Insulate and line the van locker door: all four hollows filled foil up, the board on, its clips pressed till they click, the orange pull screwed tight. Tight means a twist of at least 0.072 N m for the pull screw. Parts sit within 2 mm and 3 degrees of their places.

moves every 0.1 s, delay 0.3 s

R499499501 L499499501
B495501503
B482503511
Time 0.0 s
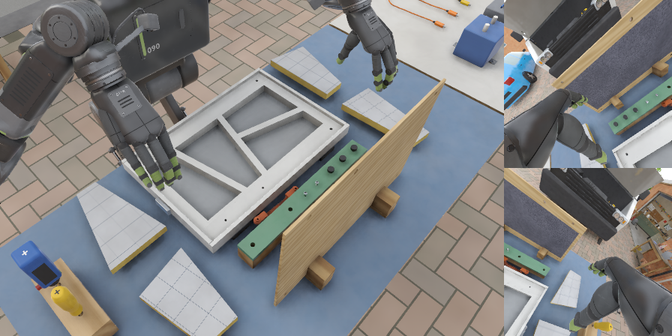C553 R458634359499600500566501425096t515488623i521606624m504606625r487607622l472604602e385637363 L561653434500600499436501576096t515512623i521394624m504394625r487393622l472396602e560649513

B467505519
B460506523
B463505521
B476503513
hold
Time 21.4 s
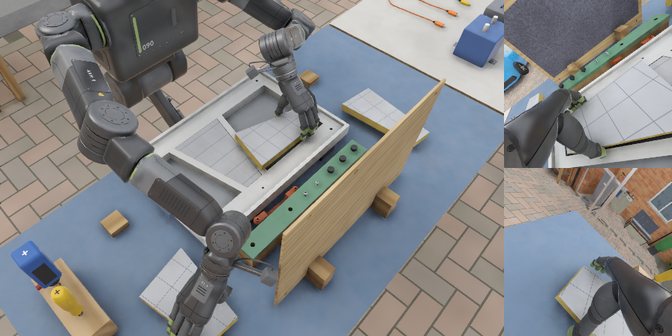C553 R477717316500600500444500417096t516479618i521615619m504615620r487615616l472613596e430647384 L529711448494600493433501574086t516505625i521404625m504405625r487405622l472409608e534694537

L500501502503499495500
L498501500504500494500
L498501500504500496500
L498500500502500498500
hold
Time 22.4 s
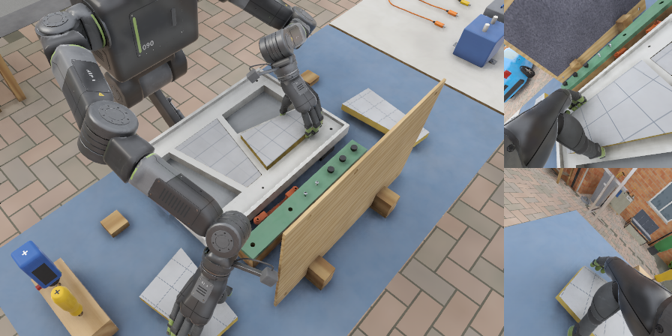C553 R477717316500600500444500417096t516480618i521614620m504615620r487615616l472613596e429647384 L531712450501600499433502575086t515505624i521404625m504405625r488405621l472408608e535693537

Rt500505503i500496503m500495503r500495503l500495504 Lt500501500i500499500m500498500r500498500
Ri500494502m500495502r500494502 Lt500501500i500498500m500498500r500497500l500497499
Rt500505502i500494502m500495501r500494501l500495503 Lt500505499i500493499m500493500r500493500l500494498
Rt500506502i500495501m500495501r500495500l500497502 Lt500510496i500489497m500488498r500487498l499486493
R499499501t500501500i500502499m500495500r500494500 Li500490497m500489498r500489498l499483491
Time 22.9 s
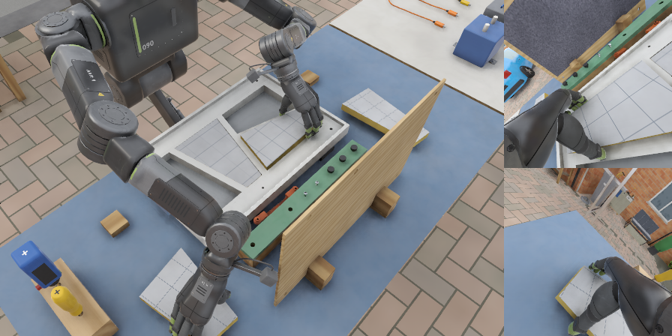C553 R477717316500600500444500417096t515486622i521605625m504607625r487608621l472605602e429647384 L531712450501600499433502575091t515508624i521401625m504402625r488402621l473410609e535693537

Rm500495500r500494500 Lt500503498i500495498r500493498l499486492
Rm500495500r500494500l500497502
Rt500501500m500495500r500494500 Lt500499500l500498498
Rm500495500r500494500l500497502
Rm500495500r500499500l500498501 Ll500501500
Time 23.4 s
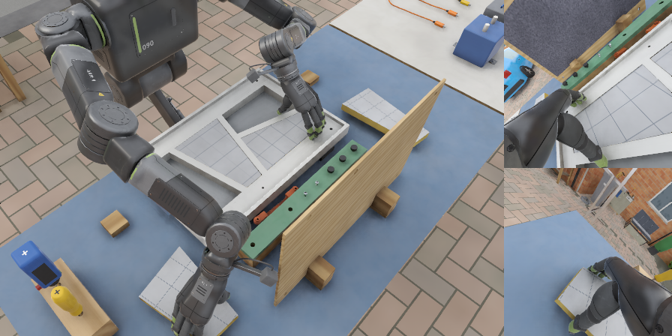C553 R477717316500600500444500417096t515486622i521600626m504599625r488597621l472600605e429647384 L531712450501600499433502575096t515517621i521390622m504389623r488389619l472390599e535693537

Rm500495500l500497502 L500497501
Rt499513503i500502499m500499500r500499501 L501488501500499500500
Rt500521504i500498501m500498500r500497501 L505477501500496500500
Rt500528504i500494501m500495500r500496501 L520470503500488500500
Rt500526504i500491502m500492500 L536470506500479500500
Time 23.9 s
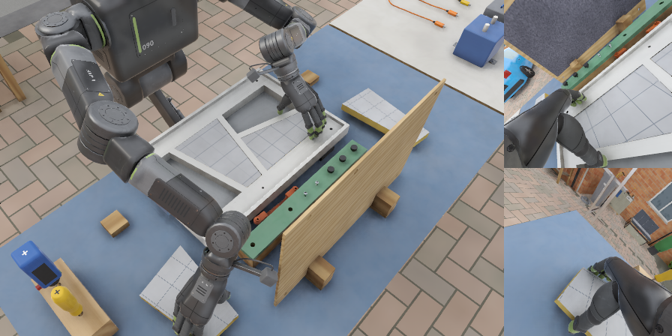C553 R477717316500600500444500417095t516488623i521600626m504596625r487596621l472596607e429647384 L532708450501600499432502574096t515516620i521390622m504389623r488389619l472392599e535692536

Rt499524503m501490500 L547480507500471500500
L553492506500466500500
Rt498523503 L557499507501465500500
L557500508501465500500
L557499509500464499500
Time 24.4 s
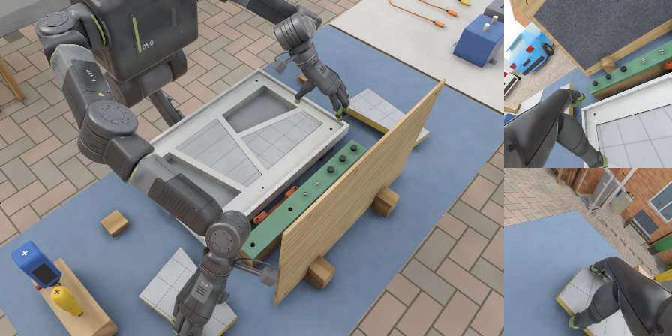C553 R477717316500600500444500417092t517492624i521600626m504598625r487598622l472596607e430647384 L554699453501600499406501534096t515516620i521390622m504389623r488388619l472392599e539687529

L556498510500464499500e505486480
L556499508500465499500
L556501505500465499500
L550509505500469498500
L540518506500476498500
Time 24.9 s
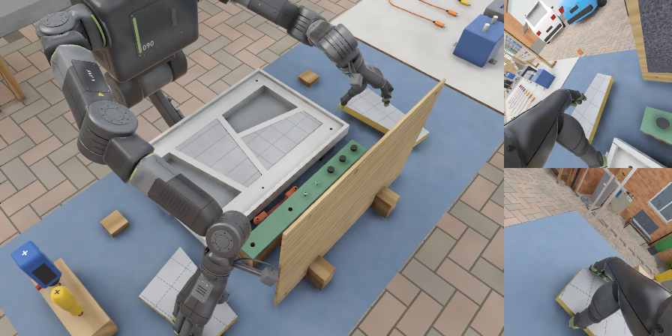C553 R477717316500600500444500417092t516491624i521600626m504598625r487598622l472596607e429647383 L580699456500600500403500474096t515516620i521390622m504389623r488388619l472392599e541680519

L524521505500485499500
L510518503
Rt497523503r501494501 L501511502500499498500
hold
hold
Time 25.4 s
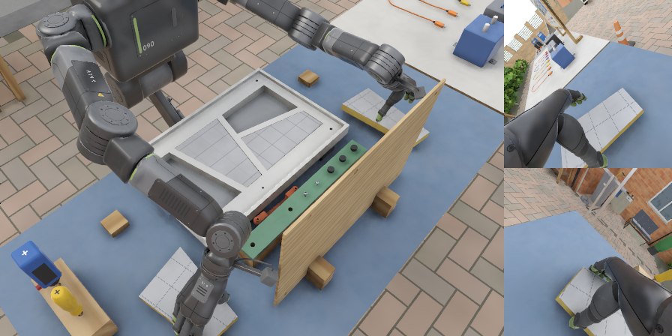C553 R477717316500600500444500417092t516491624i521600626m504598625r487598622l472596607e429647383 L598708458500600500419500441096t515516620i521390622m504389623r488388619l472392599e539676507

hold
R498487501 L500508501
R497474501 L499516501
R497462502t499522503i500491502m500490500r500495500 L499518501
R496457506500502500500 L499515502
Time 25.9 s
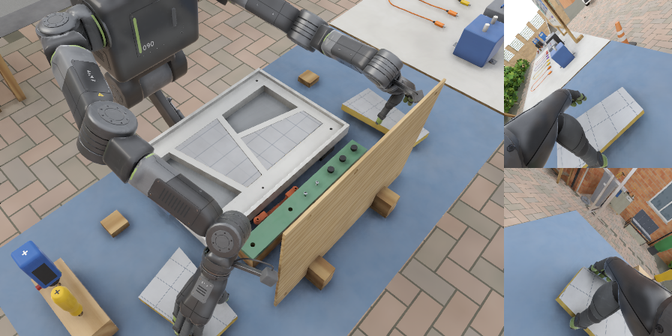C553 R477713316500600500444500417092t515491624i521600626m504598625r488598622l472596607e428646383 L598711458501600500420501441096t515516620i521390622m504389623r488388619l472392599e539677508

R489460517500507500500 L499508502
R480468531500512500500 L499502501
R472478543501518500500t500522503r501494501
R468487551501521500500e471479495
R468492556501523500500e474483496
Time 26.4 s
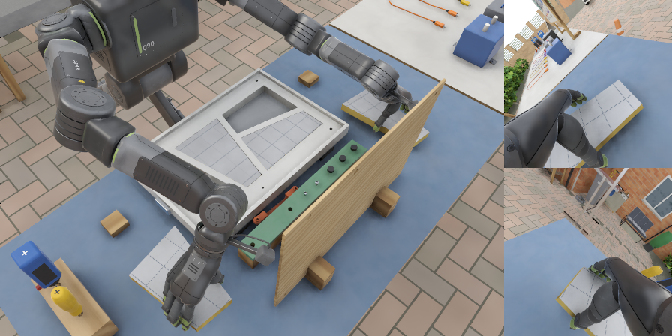C553 R473696323500600500436500423092t515491624i521600626m504598625r487598621l472596607e419631380 L598717458501600500419501441096t515516620i521390622m504389623r488388619l472392599e538680509

R471493560501524501500e480488498 Le500497498
R482496563501524501500e491494500
R493499564502523501500e503497502
R506500564502522501500e517490508
R515502561502521501500e528491511
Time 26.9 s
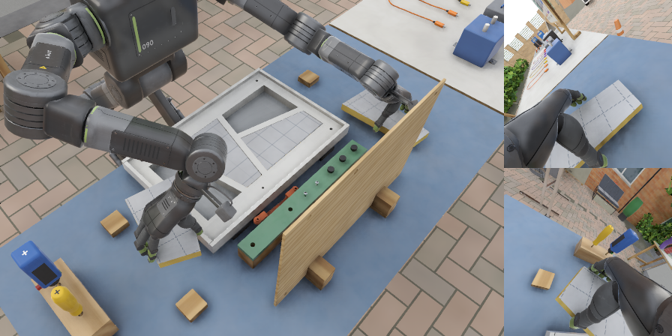C553 R458691353501600499410500456092t516491624i521600626m504597625r488598622l472596607e406623378 L598717458501600500419501441096t515516620i521390622m504389623r488388619l472392599e537680508

R520505561502520500500
R522508563502520500500
R523507561502520500500
R524504561503520500500
R525502562503520499500e532503515
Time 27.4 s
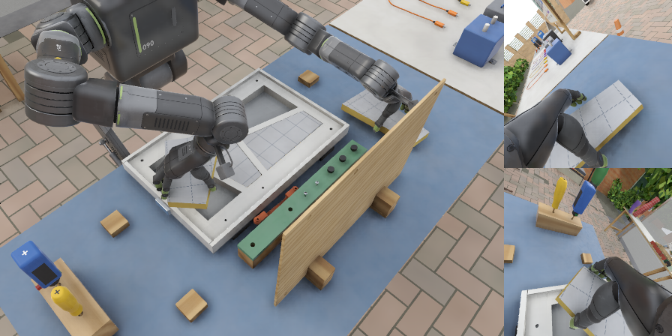C553 R466693386501600501400501493092t516491624i521600626m504597625r488598622l472596607e419621383 L598717458501600500419501441096t515516620i521390622m504389623r488388619l472392599e538680508

R525501561502519499500
R524502560501519499500
R523505560502520499500e527512515
R524505560502520499500
R524505559502520499500
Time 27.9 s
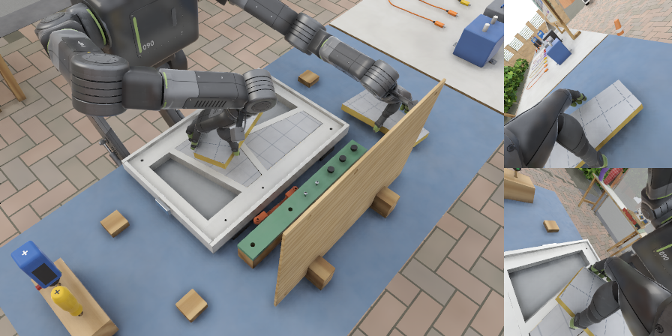C553 R480695421502600502406501533092t516491624i521599626m504597625r488598622l472596607e435622391 L598717458501600500419501441096t515516620i521390622m504389623r488388619l472392599e538680509

R524505559502520498500
R522508558502519498500t500521503r500495501
R517510548501515498500
R512512537501512499500e514514512
R506515521501507499500e509522504
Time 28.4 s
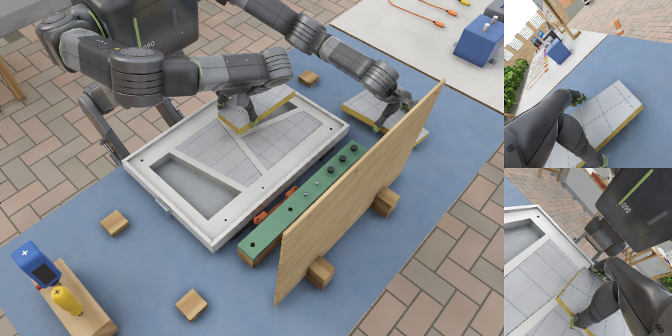C553 R492698449504600503421501561092t516491624i521599626m504597625r488598622l472596607e448627401 L598717458501600500419501441096t515516620i521390622m504389623r488388619l472392599e538680509

R501516509501503499500e504525498
R499511503e500515497
hold
R499499501501500499500
R499499501t498520503i500491502m500490501r500496500
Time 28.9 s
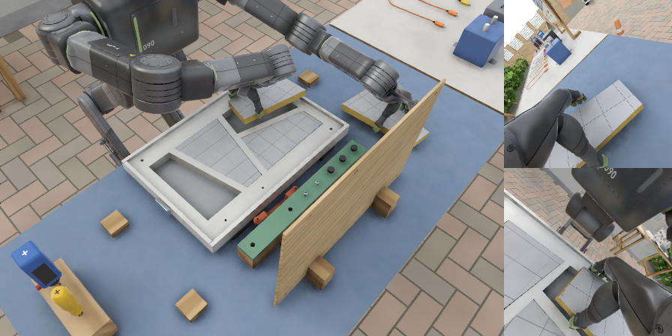C553 R495705460505600503429501570092t516491624i521599626m504597625r488598622l472596607e452636403 L598717458501600500419501441096t515516620i521390622m504389623r488388619l472392599e538680508

hold
hold
R499499499
L498498499
R499499499
